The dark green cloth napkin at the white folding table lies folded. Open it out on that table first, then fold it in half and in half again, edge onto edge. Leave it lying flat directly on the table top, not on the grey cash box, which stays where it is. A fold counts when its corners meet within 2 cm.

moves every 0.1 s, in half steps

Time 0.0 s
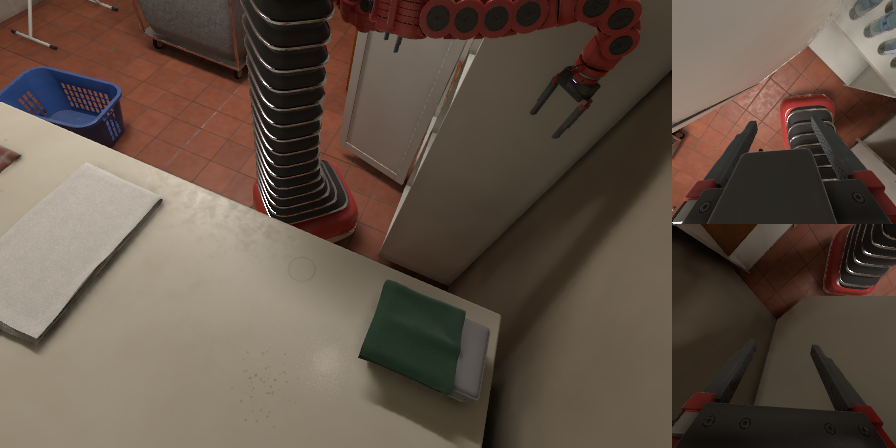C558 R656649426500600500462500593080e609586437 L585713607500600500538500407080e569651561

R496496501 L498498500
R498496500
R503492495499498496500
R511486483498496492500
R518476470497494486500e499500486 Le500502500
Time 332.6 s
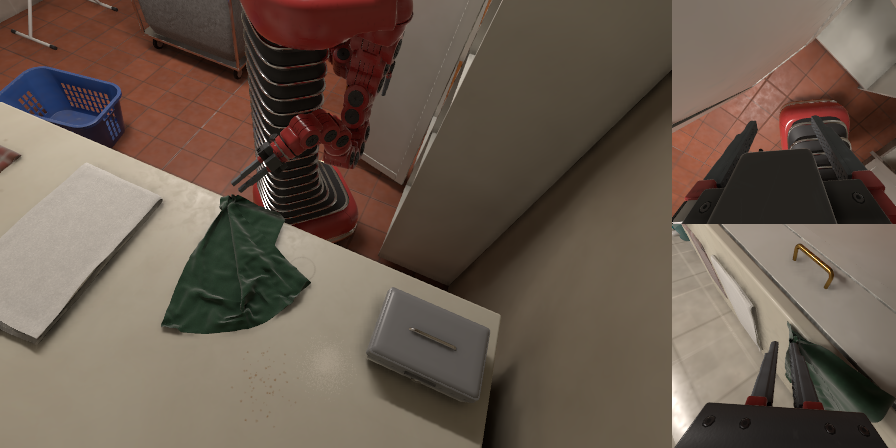C558 R455703398426549454563574479016e528710442 L584768607500600500538500407080e569703561

R505486503544478524500e523476473
R502490502543476522500e524480477
R502494502541476522500e524480479
R500496502541474522500e525480481
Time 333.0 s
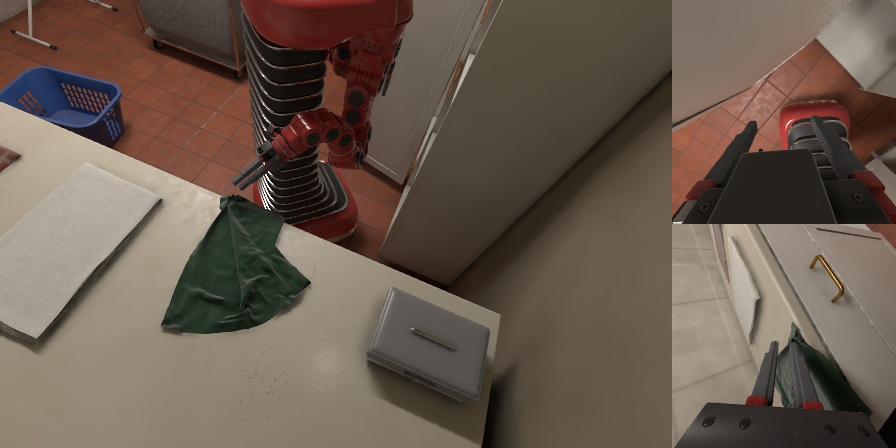C558 R456701398426551456554584507016e531707439 L584768607500600500538500407080e569703561

R500496502541474522500e526480480
R500496502541474522500e526478480
R500496502541474522500e525478483
R500496500541474522500e529474482
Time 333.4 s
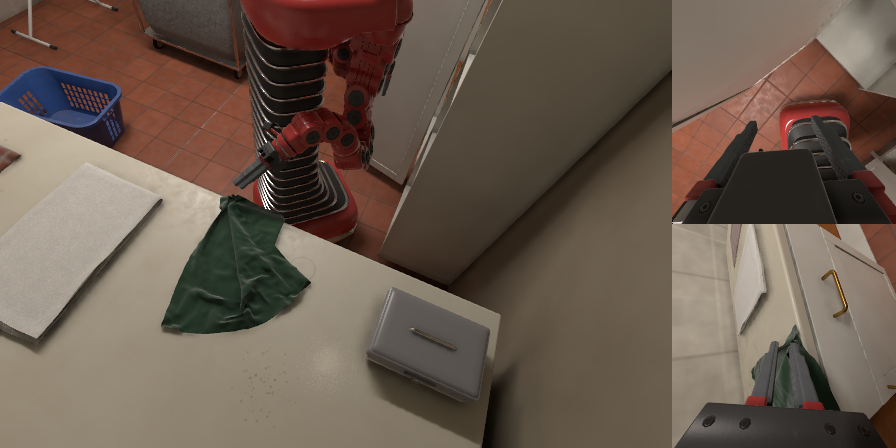C558 R456701398426552457543585530016e535704436 L584768607500600500538500407080e570703561

R500496500543476522500e523482485
R502498500543476522500e514490489
R502498502541474522500e512490491
R502498502541474522500
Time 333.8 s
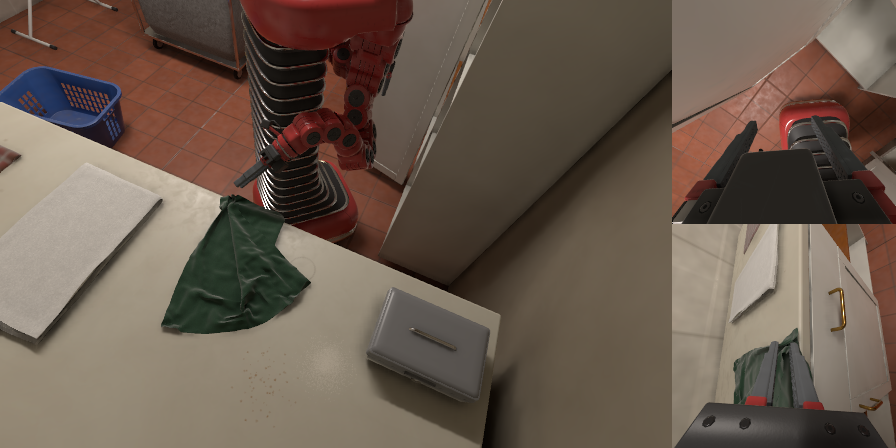C558 R456700398426553459528580553016e538701434 L584768607500600500538500407080e569703561

R500498502541474520500e501498496
R500498500541474522500
R500498500541474522500e501496496
R500498500541474522500
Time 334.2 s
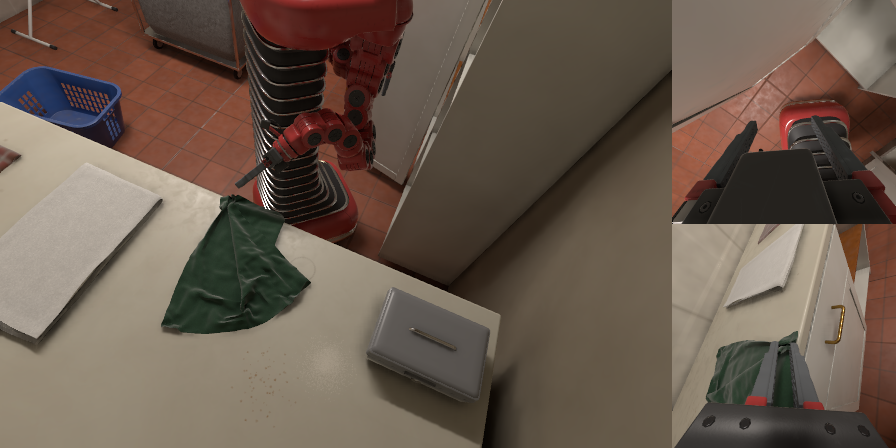C558 R457700398425553460510568572016e538701433 L584768607500600500538500407080e570703561

R500498500541474520500e501498496
R500498502541474520500
R500498500543474520500
R500498500543474522500
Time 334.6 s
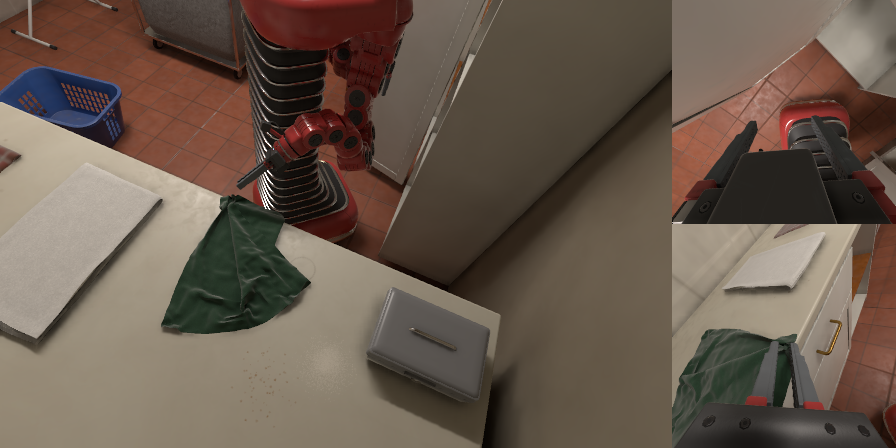C558 R457700398425554462491548587016e537702433 L584768607500600500538500407080e570703561

R498496500541474522500
R498496500541474522500
R498496502541474522500e485510507
R500498500539476520500
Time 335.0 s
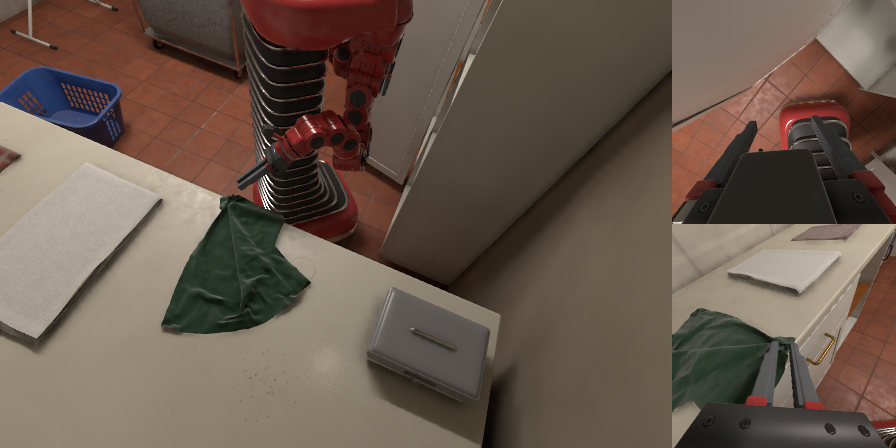C558 R457700398424553463476529593016e534704434 L584768607500600500538500407080e570703561

R500500500530482514500
R500500500
hold
hold
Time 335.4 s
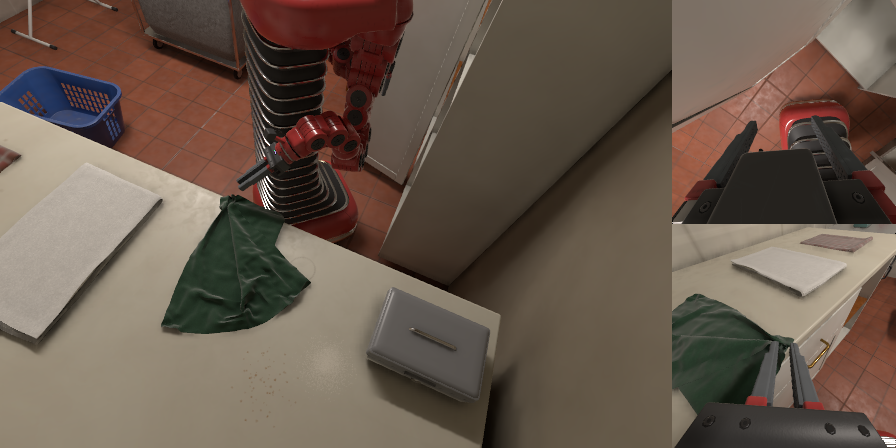C558 R457700398423553464467515593016e533704434 L584768607500600500538500407080e569703561

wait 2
R498498500500500500540
R498498500500500500540
R498498500500500500540
R498498502500500500539
